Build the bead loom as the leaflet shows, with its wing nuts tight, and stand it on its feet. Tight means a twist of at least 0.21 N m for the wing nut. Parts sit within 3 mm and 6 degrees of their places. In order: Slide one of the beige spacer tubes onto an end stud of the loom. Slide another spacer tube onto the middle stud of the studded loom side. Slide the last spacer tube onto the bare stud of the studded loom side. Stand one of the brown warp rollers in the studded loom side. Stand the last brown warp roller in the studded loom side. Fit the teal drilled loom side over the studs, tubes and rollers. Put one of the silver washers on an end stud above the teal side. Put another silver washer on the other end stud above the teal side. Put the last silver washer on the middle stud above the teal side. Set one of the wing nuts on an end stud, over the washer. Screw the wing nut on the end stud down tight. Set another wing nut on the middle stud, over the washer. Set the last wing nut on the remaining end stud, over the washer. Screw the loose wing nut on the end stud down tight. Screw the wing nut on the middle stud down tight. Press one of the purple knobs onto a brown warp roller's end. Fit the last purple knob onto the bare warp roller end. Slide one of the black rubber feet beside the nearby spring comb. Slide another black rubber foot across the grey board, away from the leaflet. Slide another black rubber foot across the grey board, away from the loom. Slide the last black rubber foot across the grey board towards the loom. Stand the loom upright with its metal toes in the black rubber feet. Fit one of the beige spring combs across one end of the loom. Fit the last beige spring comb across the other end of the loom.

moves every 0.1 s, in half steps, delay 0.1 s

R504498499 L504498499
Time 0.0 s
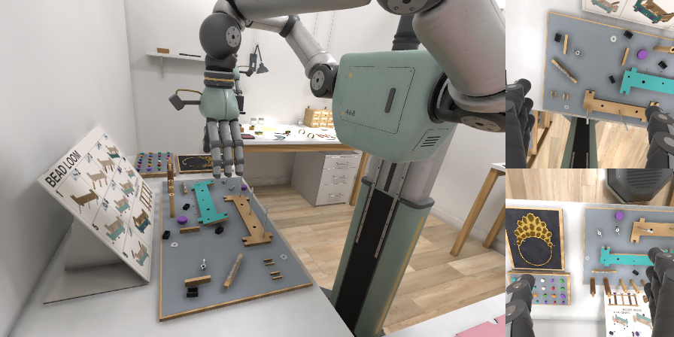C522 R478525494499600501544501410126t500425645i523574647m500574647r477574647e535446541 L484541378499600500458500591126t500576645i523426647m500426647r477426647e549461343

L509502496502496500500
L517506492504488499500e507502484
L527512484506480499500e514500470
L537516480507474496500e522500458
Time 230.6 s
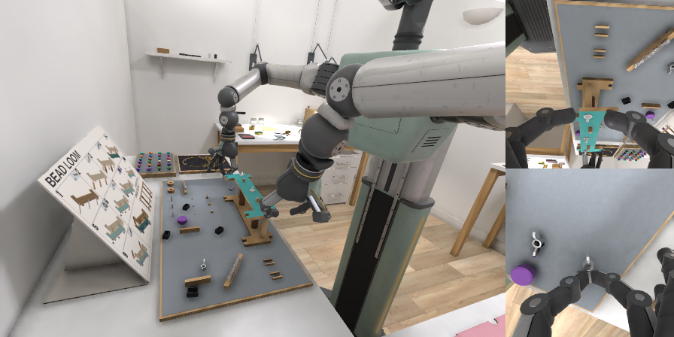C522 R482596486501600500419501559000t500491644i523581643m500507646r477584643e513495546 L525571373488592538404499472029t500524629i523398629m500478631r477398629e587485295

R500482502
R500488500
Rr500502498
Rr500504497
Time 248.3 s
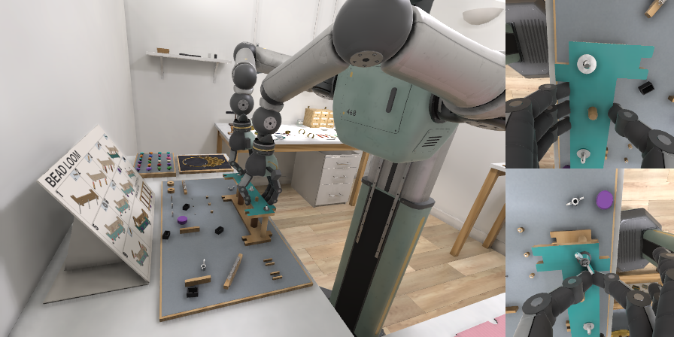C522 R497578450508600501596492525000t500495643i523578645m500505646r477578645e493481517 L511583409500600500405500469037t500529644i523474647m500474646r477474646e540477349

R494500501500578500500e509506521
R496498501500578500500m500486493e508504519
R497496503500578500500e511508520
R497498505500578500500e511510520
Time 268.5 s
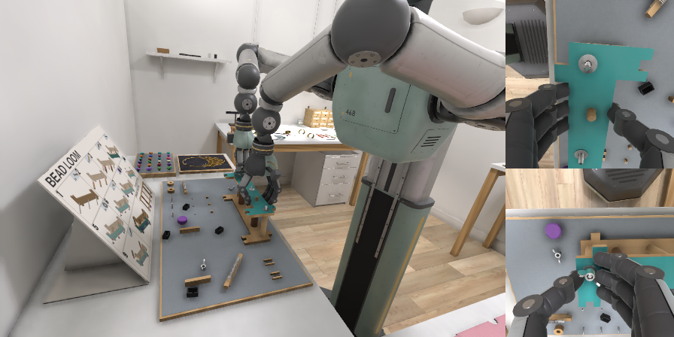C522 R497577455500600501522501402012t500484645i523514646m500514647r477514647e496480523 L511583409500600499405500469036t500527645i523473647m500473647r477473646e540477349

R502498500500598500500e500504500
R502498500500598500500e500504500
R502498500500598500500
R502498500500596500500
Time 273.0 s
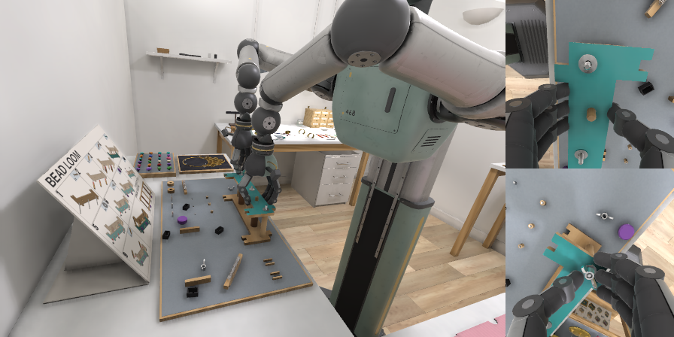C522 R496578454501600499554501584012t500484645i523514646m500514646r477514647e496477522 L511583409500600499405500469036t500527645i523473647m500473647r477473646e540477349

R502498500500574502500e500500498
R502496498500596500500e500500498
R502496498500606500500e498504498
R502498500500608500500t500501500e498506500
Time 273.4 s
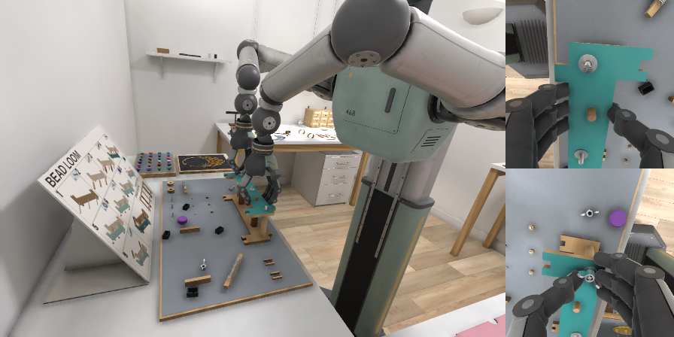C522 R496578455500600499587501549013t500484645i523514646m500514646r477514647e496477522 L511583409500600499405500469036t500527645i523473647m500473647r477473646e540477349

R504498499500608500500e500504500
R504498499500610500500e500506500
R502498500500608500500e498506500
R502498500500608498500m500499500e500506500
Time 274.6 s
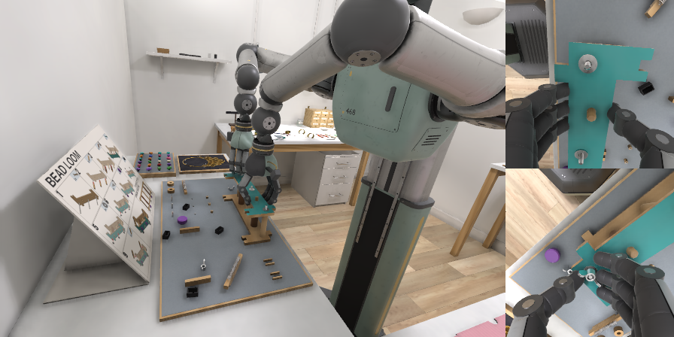C522 R498578455500600501456501410012t500485645i523514646m500515647r477514647e496480523 L511583409500600499405500469036t500527645i523473647m500473647r477473646e540477349

R502498500500586500500
R502498500500562500500
R502498500500534500500m500498500
hold
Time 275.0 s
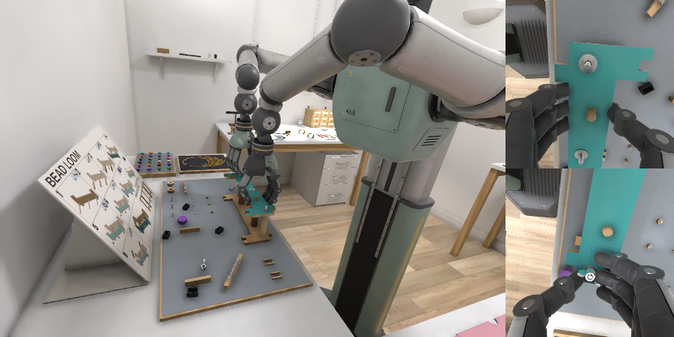C522 R498578455501600500414501448013t500484645i523514646m500515647r477514647e496481523 L511583409500600499405500469036t500527645i523473647m500473647r477473646e540477349

Rm500497500
hold
R504498499500498502500m500498499
R504496499500486502500
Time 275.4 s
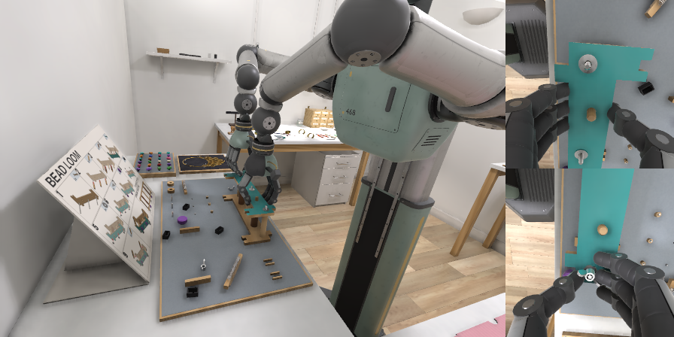C522 R498578455501600500413501450012t500484645i523514646m500514647r477514647e496481523 L511583409500600499405500469036t500527645i523473647m500473647r477473646e540477349

R502494500500474500500
R502486500500468500500
R502478500500464500500
R504476499500452500500t500499500
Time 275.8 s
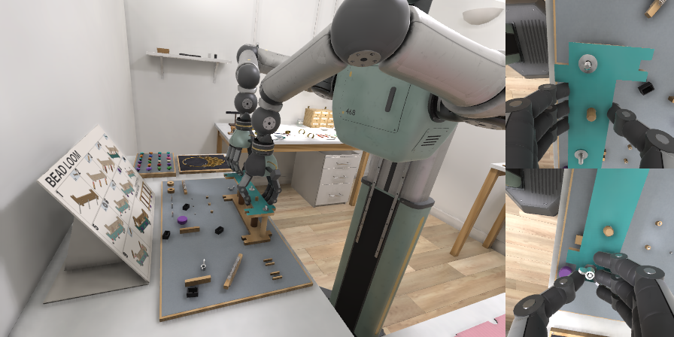C522 R498577455501600500422501437011t500485645i523514646m500513647r477514647e496481523 L511583409500600499405500469036t500527645i523473647m500473647r477473646e540477349

R503478497500438500500m500500499e503484497
R503486497500416500500m500501500e501484496
R502494498500398500500e499492496
R502500500500390500500e499498496
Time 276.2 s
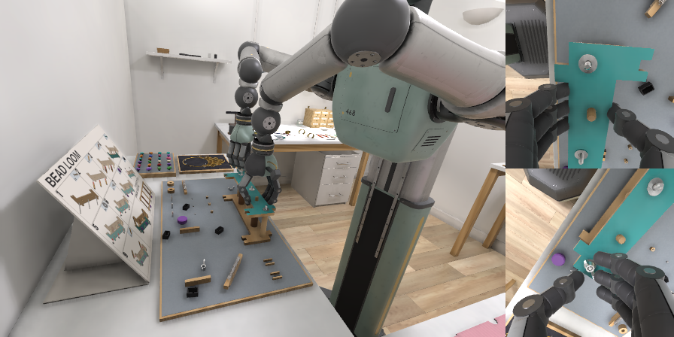C522 R498572455500600500460501408011t500484645i523514646m500513646r477514647e497478524 L511583409500600499405500469036t500527645i523473647m500473647r477473646e540477349

R504500499500388500500e499498496
R504496499500388502500e500496498
R502496500500388502500e500496498
R502498498500388500500e500496498
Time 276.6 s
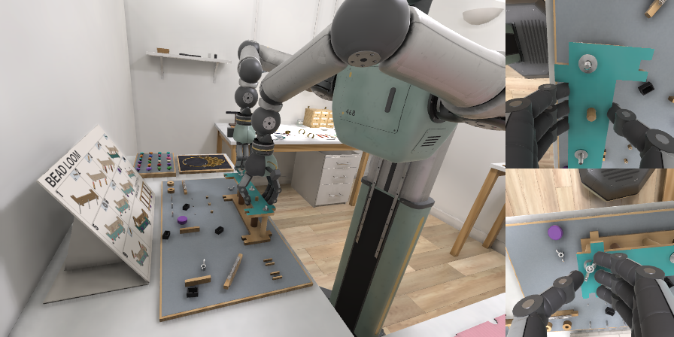C522 R497572455499600500550501414012t500484645i523514646m500513646r477514647e497477523 L511583409500600499405500469036t500527645i523473647m500473647r477473646e540477349

R502500498500388500500e500496498
R502500500500388500500e500496498
R502498500500388500500e500496498
R502498498500386500500e497496497
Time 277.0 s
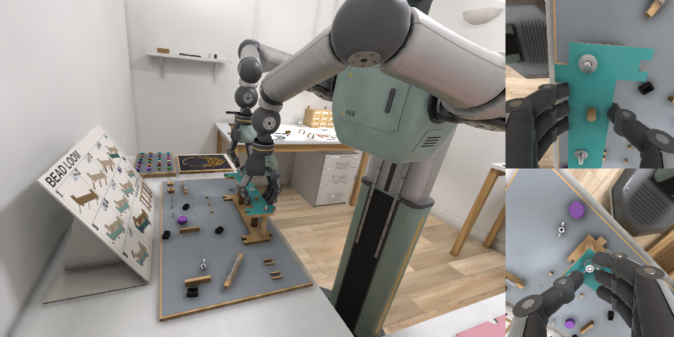C522 R496573455500600500598500480012t500484645i523514646m500513646r477514647e497476523 L511583409500600499405500469036t500527645i523473647m500473647r477473646e540477349

R503498497500386500500e497498497
R504498499500388500500e500498498
R504498501498392500500e502496500
R504500499498412500500
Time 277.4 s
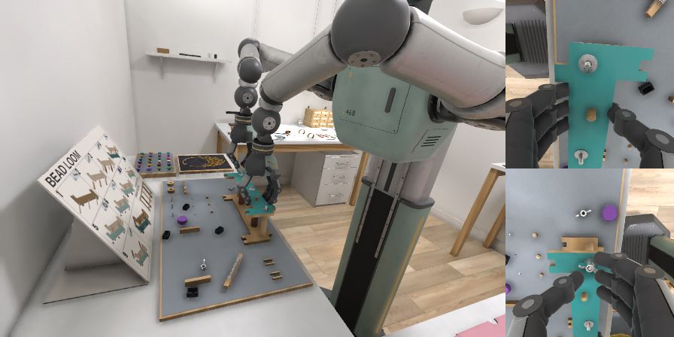C522 R496573455500600499586500551012t500484645i523514646m500513646r477514647e497475523 L511583409500600499405500469036t500527645i523473647m500473647r477473646e540477349

R502506500500436502500
R502514500500466502500
R502518500
R502518500500500500500
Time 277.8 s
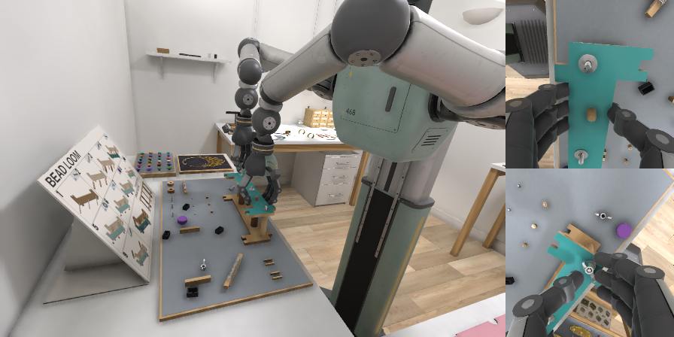C522 R496574454500600499551501586012t500484645i523514646m500513646r477514647e497476522 L511583409500600499405500469036t500527645i523473647m500473647r477473646e540477349

R502516500500504500500
R502510500500522500500
R502502500500548500500
R504498499500576500500e500500498
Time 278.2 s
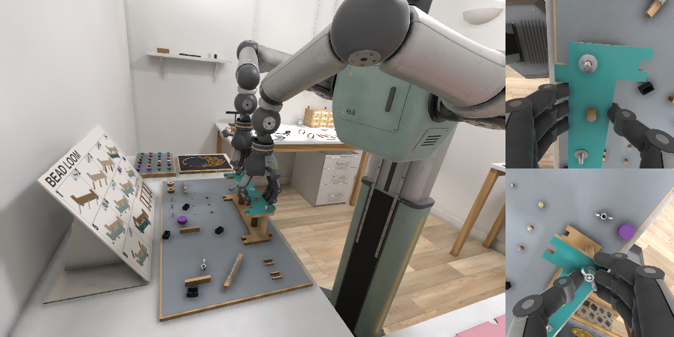C522 R496578455500600499561501579012t500484645i523514646m500513646r477514647e496478522 L511583409500600499405500469036t500527645i523473647m500473647r477473646e540477349

R503498497500596500500e500500498
R502498498500606500500e500504498
R502498500502608500500e498506498
R502498500500608500500e500506498
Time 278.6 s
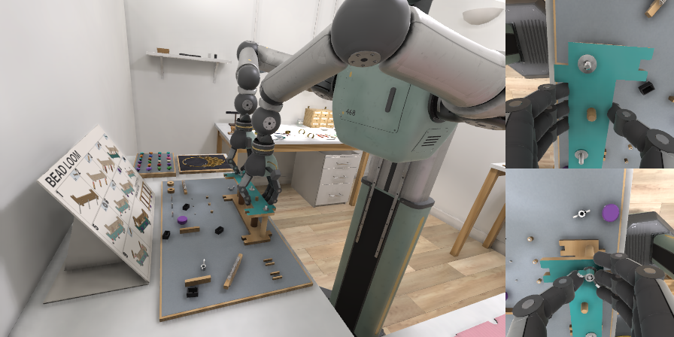C522 R496578455500600499596501530012t500484645i523514646m500513646r477514647e496478522 L511583409500600500405500469036t500527645i523473647m500473647r477473646e540477349

R502498500500608500500t500501500e500506500
R502498500500608500500e498506500
R504500499502608500500e498506498
R504500499500610500500e500504498
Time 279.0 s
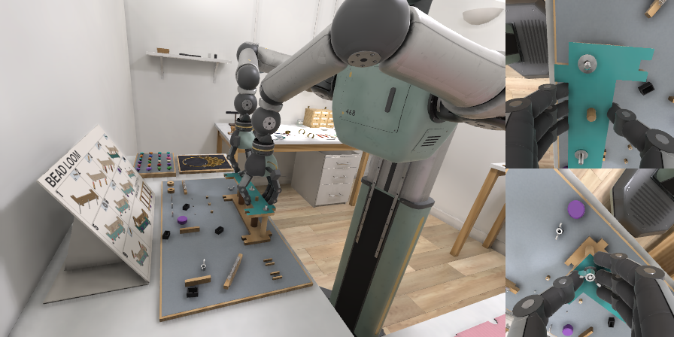C522 R497578455500600500582500443013t500484645i523514646m500514646r477514647e496479522 L511583409500600499405500469036t500527645i523473647m500473647r477473646e540477349

R504498499500608500500
R502498500500608500500
R502498500500608500500m500499500
R502498500500608500500e500502498
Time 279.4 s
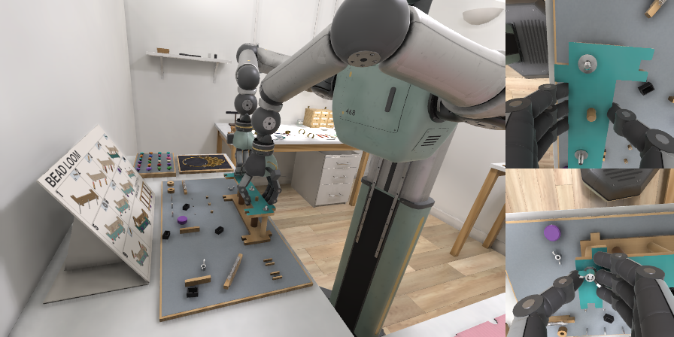C522 R497578455500600500514500401013t500484645i523514646m500515647r477514647e496481523 L511583409500600499405500469036t500527645i523473647m500473647r477473646e540477349

R502498500502608500500e499498496
R502498500502610500500t500502499e500502498
R502498500500604500500e500506500
R502498500500584500500e498502500
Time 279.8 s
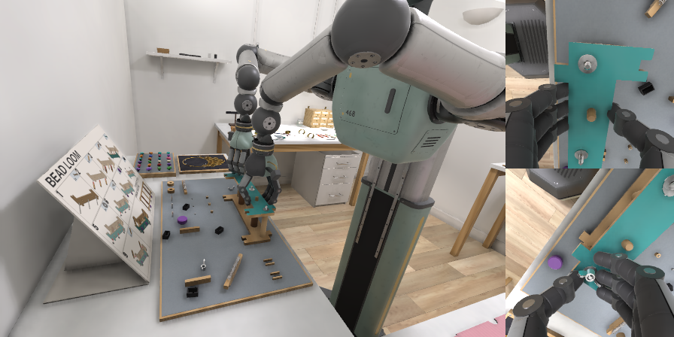C522 R498578455501600501439501421013t500484645i523514646m500515647r477514647e496481523 L511583409500600500405500469036t500527645i523473647m500473647r477473646e540478349

R502498500500562500500m500498500
R504498499500534500500
hold
hold
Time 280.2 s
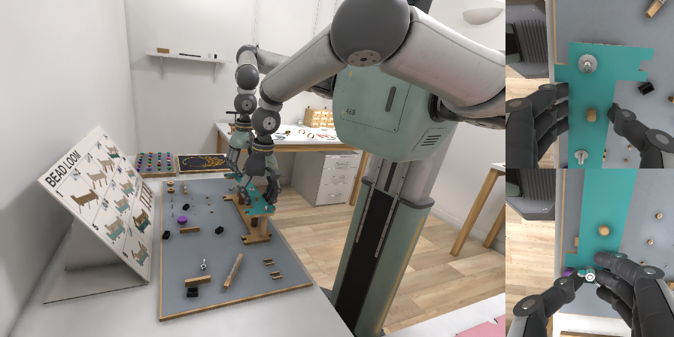C522 R498578455501600500414501450012t500485645i523514646m500515647r477514647e496482523 L511583409500600499405500469036t500527645i523473647m500473647r477473646e540477349

R502496500500486502500m500498499
R502494500500472502500t500501500
R502486498500468500500
R502478500500464500500t500499500m500498499
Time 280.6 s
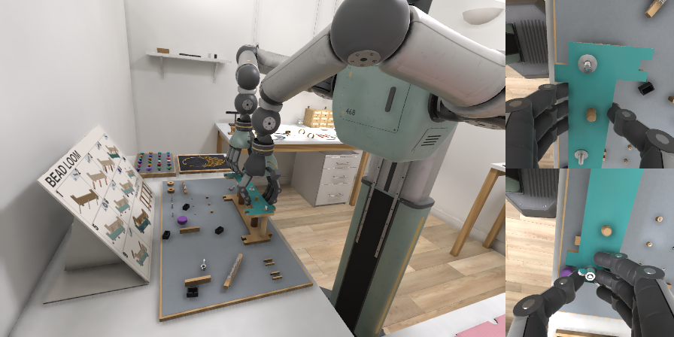C522 R498578455501600501419501442011t500485645i523514646m500514647r477514647e496481523 L511583409500600499405500469036t500527645i523473647m500473647r477473646e540477349

R504476499500452500500m500499499
R504480499500438500500m500501500e504486499
R503486497500416500500e502486498
R504494499500398500500e500494498
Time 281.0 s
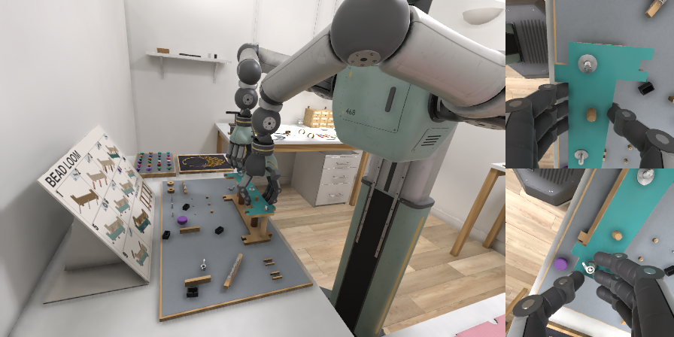C522 R498573455500600501445501417011t500484645i523514646m500513646r477514647e497479524 L511583409500600499405500469036t500527645i523473647m500473647r477473646e540477349

R502498500500388500500e500496498
R502498500500388500500e500498498
R504498499500388500500e500498498
R504498499500388500500e500496498
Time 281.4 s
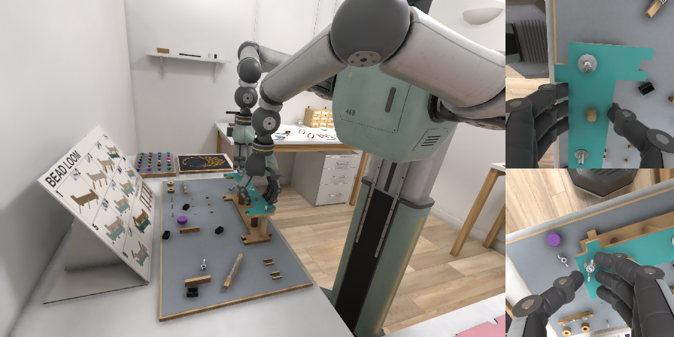C522 R497573455500600500531500405012t500484645i523514646m500514646r477514647e497478524 L511583409500600500405500469037t500527645i523473647m500473647r477473646e540477349

R502498500500388500500e500496498
R502498498498388500500e500496498
R503500497498388500500e500498498
R504500499500386502500e499498496
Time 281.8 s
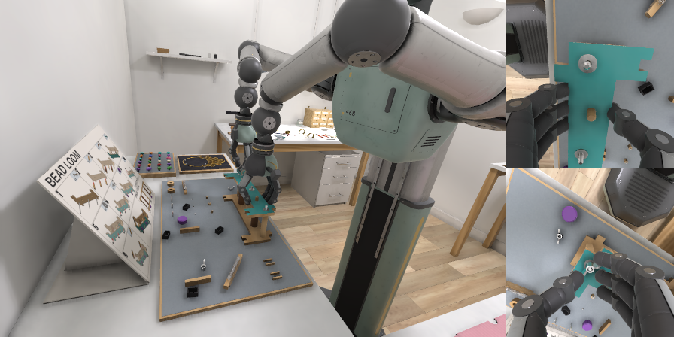C522 R497573455500600499592500460012t500484645i523514646m500514646r477514647e497477523 L511583409500600499405500469036t500527645i523473647m500473647r477473646e540477349

R502498502500386502500e499498496
R502496500500388500500e500496498
R502498500500388500500e500496498
R502498500500392500500e500498498
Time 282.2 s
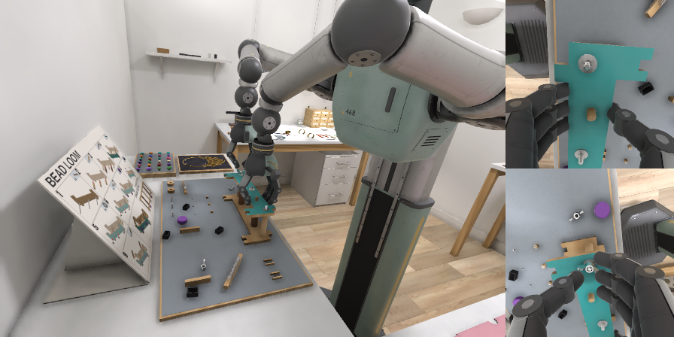C522 R496573455500600499591500542012t500484645i523514646m500514646r477514647e497476523 L511583409500600499405500469036t500527645i523473647m500473647r477473646e540477349

R502500498500412500500e498498498
R502504500500438500500e498500498
R504512499500466500500
R504520499
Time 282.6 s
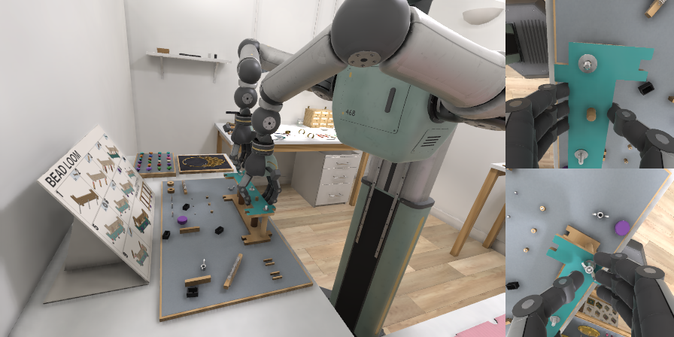C522 R496573455501600499555500583012t500484645i523514646m500514646r477514647e497476523 L511583409500600499405500469036t500527645i523473647m500473647r477473646e540477349

R502520500
R502516500500504502500
R502508500498524502500
R504502499498548500500
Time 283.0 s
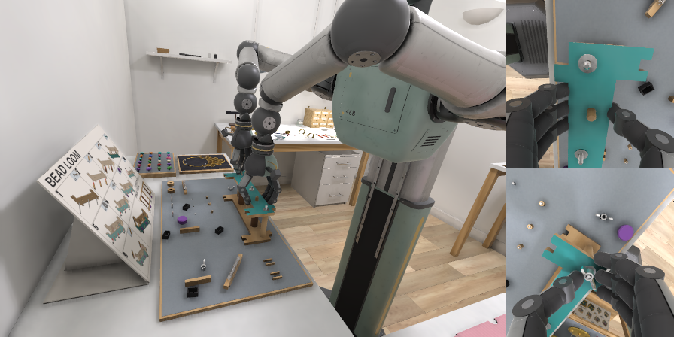C522 R496578455500600499552500586012t500484645i523514646m500514646r477514647e496478522 L511583409500600499405500469036t500527645i523473647m500473647r477473646e540477349

R504498499500574500500
R504498499502596500500e497500497
R502498500502606500500e499498496
R502498500500608500500t500501500e500502500
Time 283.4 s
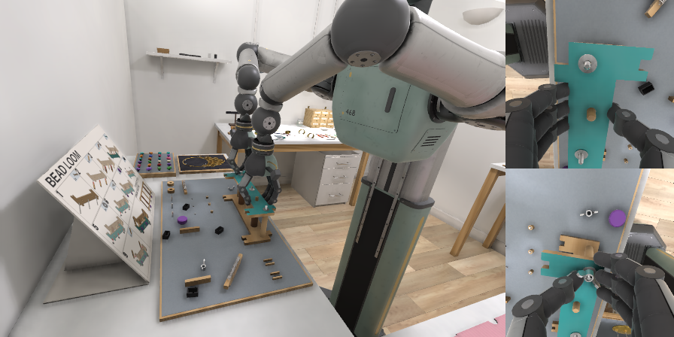C522 R496578455500600499587501548012t500484645i523514646m500514646r477514647e496479522 L511583409500600499405500469036t500527645i523473647m500473647r477473646e540477349

R502498502500608500500e498506502
R502500502500610500500e498504500
R502500500502608500500e498504498
R504498499502608500500t500501500e498506498
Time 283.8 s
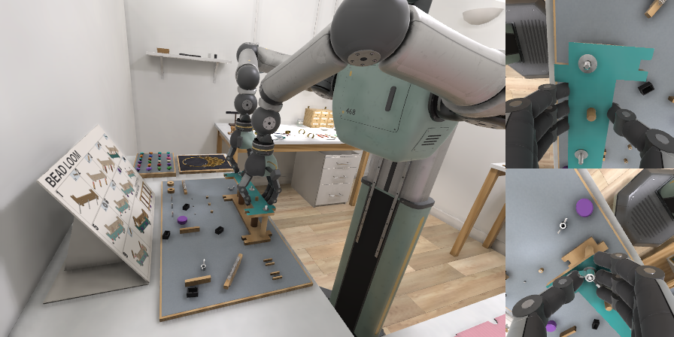C522 R496578455499600500592500460013t500484645i523514646m500514646r477514647e496480523 L511583409500600499405500469036t500527645i523473647m500473647r477473646e540477349

R504498499500610500500e500506500
R503498497500608500500e500504500
R502498498500608500500t500502500e498504498
R502498498500608500500m500499500e498504500
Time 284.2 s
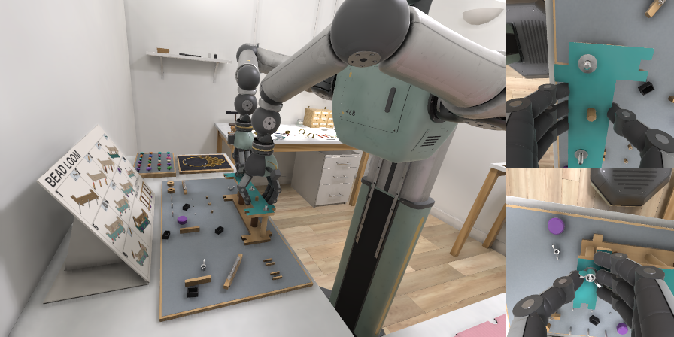C522 R497578455500600501534501406013t500484645i523514646m500515647r477514647e496481523 L511583409500600499405500469036t500527645i523473647m500473647r477473646e540477349

R502498498500608500500e500504500
R502498500500610500500e500506500
R502498500500608500500e500506500
R504500499500604500500e500504498
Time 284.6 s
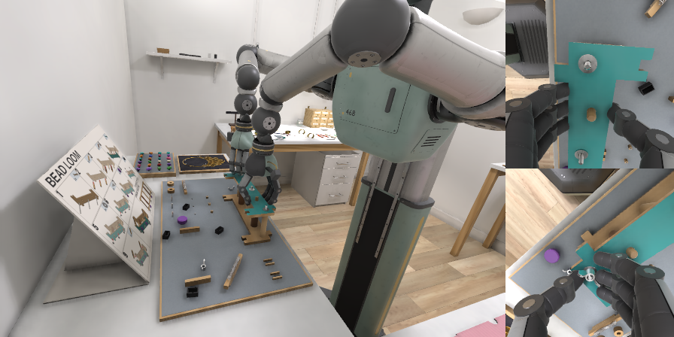C522 R498578455500600501464501407013t500484645i523514646m500515647r477514647e496481523 L511583409500600499405500469036t500527645i523473647m500473647r477473646e540477349

R504498499502586500500
R502498498500560500500m500498500
R502498498500532500500
Rt500501499
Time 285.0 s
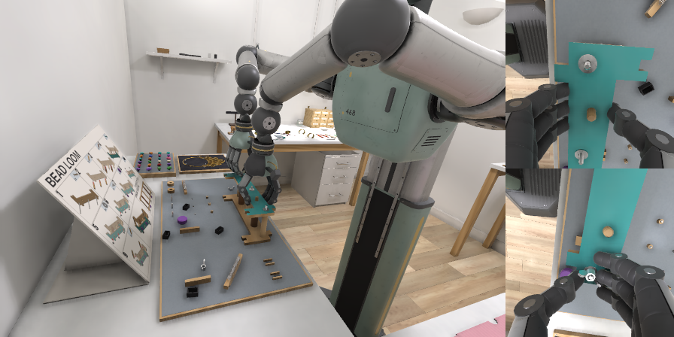C522 R498578455501600501416501446012t500485645i523514646m500515647r477514647e496482523 L511583409500600499405500469036t500527645i523473647m500473647r477473646e540477349

hold
Rm500498499
hold
R504496499500488500500
R504494499500474500500
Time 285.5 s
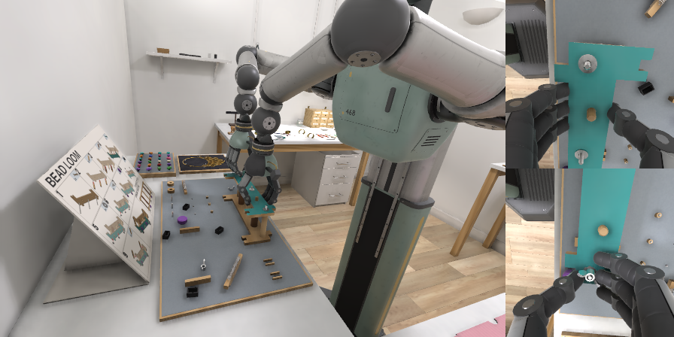C522 R498578454501600501414501450012t500484645i523514646m500514647r477514647e496482523 L511583409500600499405500469036t500527645i523473647m500473647r477473646e540477349

R502486500500468500500
R502478500500464500500
R504474499500452502500t500500501m500500499e506474499
R504476499500436502500t500499500m500501500e505464497
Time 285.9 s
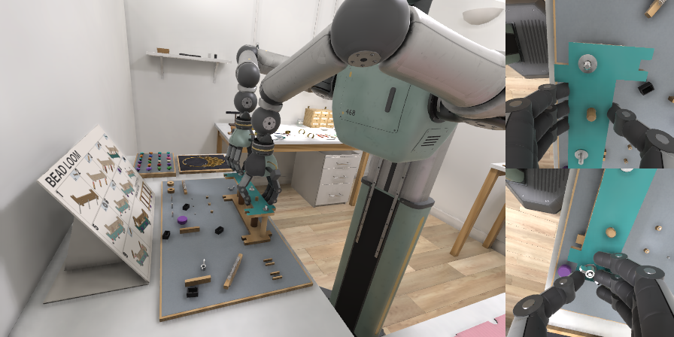C522 R498575455501600501430501428010t500485645i523514646m500513646r477514647e497479523 L511583409500600499405500469036t500527645i523473647m500473647r477473646e540477349

R502486500500416500500e503476497
R502496500500398500500e502490498
R502500502500390500500e500498498
R502498500500388500500e500498498
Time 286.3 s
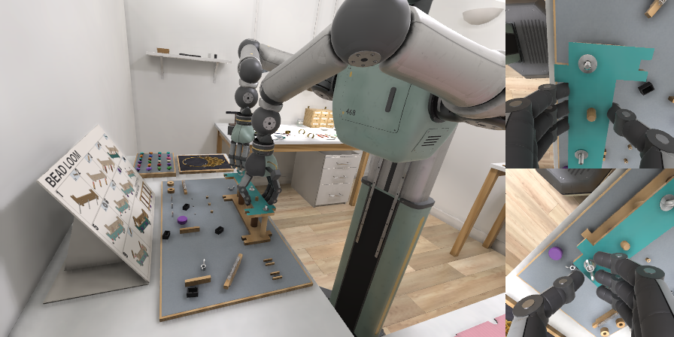C522 R498573455500600501490501400012t500484645i523514646m500513646r477514647e497476523 L511583409500600499405500469036t500527645i523473647m500473647r477473646e540477349

R502498498500390500500e499496496
R502498498500388500500e499498496
R502498500500388500500e500496498
R504500499500388500500e500496498
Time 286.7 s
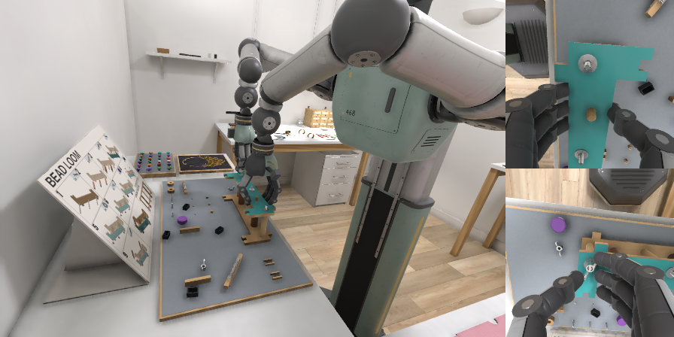C522 R497573455500600500559500419012t500484645i523514646m500513646r477514647e497475523 L511583409500600499405500469036t500527645i523473647m500473647r477473646e540477349

R504498499500386500500e499496496
R502498500500388500500e500496498
R502498500498388500500e500496498
R502498500498388502500e500496498
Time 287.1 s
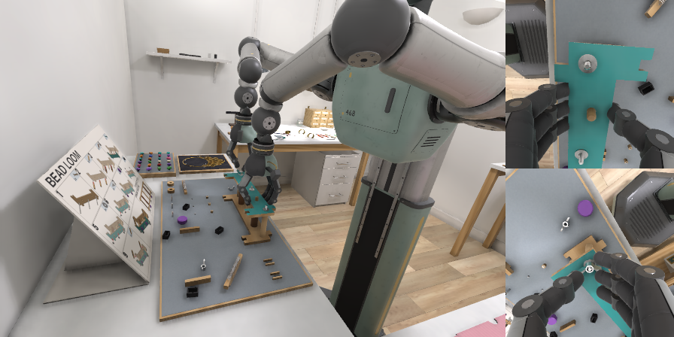C522 R496573455500600500600500501012t500484645i523514646m500513646r477514647e498474523 L511583409500600499405500469036t500527645i523473647m500473647r477473646e540477349

R502498500500388502500e500496498
R504500499500392500500e499502496
R504500499500412500500e498508500
R504502499500438500500
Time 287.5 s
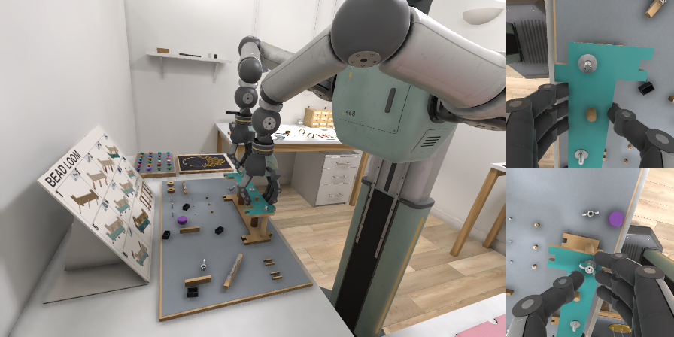C522 R496573455500600499568500573012t500484645i523514646m500514646r477514647e498474523 L511583409500600499405500469036t500527645i523473647m500473647r477473646e540477349

R504502499500466500500
hold
hold
R502510500
